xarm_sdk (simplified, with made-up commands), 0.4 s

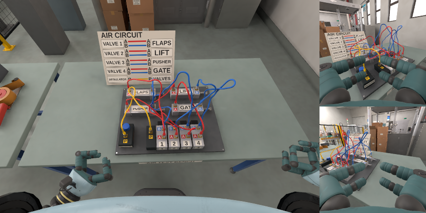R 284 -427 1057, 89 45 -9, 45 -89 0, 26, tips 19 -21 109, 19 21 109, -19 21 109, -19 -21 109. L 261 184 1030, 84 -54 0, -54 -84 -4, 26, tips 19 21 109, 19 -21 109, -19 -21 109, -19 21 109. Base. Head 0 57. Camera 120 -1 1540, 54 0 -84, 0 -100 0
right.set_servo_cartesian([283.8, -426.5, 1057.4, -177.2, -84.6, 24.0])
right.set_gripper_position(196)
right.move_thumb(18.6, -21.1, 109.1)
right.move_index(18.6, 20.8, 109.2)
right.move_middle(-18.6, 21.5, 109.2)
right.move_ring(-18.6, -21.3, 109.1)
left.set_servo_cartesian([261.2, 184.2, 1029.8, -88.6, -87.6, -124.0])
left.set_gripper_position(196)
left.move_thumb(18.6, 20.9, 109.4)
left.move_index(18.6, -21.0, 108.8)
left.move_middle(-18.6, -21.3, 109.0)
left.move_ring(-18.6, 21.0, 109.4)
base.move(0.0, 0.0, 0.0)
head.move(0.0, 57.1)

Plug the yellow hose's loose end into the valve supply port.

right.set_servo_cartesian([283.9, -427.1, 1056.9, -176.4, -84.5, 23.2])
right.set_gripper_position(195)
right.move_index(18.6, 20.1, 108.8)
right.move_middle(-18.6, 21.3, 109.1)
right.move_ring(-18.6, -21.4, 109.1)
left.set_servo_cartesian([276.9, 270.6, 1061.6, -164.2, -85.6, -53.6])
left.set_gripper_position(197)
left.move_index(18.6, -21.2, 108.9)
left.move_middle(-18.6, -21.2, 109.7)
left.move_ring(-18.6, 20.9, 109.5)
base.move(0.0, 0.1, 0.0)
head.move(-0.1, 57.0)
